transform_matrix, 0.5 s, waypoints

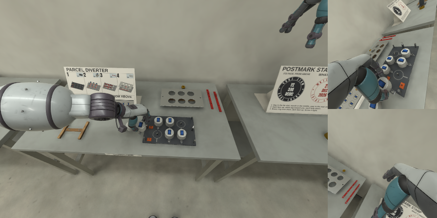R 669 -466 490, 0 0 -100, 100 0 0, 119, tips 21 -14 152, 30 130 154, 6 130 155. L 488 138 118, -1 0 -100, -78 63 0, 41, tips 22 -26 153, 30 -88 155, 6 -88 155. Base. Head 3 50. Camera 145 4 661, 64 3 -77, 4 -100 0
right matrix: 0.000 1.000 0.002 0.669 1.000 0.000 -0.004 -0.466 -0.004 0.002 -1.000 0.490; gripper: 0.119; thumb: 0.021 -0.014 0.152; index: 0.030 0.130 0.154; middle: 0.006 0.130 0.155
left matrix: -0.627 -0.779 -0.005 0.488 -0.779 0.627 0.000 0.138 0.003 0.004 -1.000 0.118; gripper: 0.041; thumb: 0.022 -0.026 0.153; index: 0.030 -0.088 0.155; middle: 0.006 -0.088 0.155
base: 0.000 0.000 0.000
head: 0.045 0.873

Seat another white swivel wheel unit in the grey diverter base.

right matrix: -0.001 1.000 0.004 0.669 1.000 0.001 -0.001 -0.466 -0.001 0.004 -1.000 0.491
left matrix: -0.584 -0.811 0.002 0.492 -0.811 0.584 -0.009 0.060 0.006 -0.007 -1.000 0.079; gripper: 0.026; thumb: 0.024 -0.049 0.148; index: 0.029 -0.073 0.151; middle: 0.006 -0.080 0.152
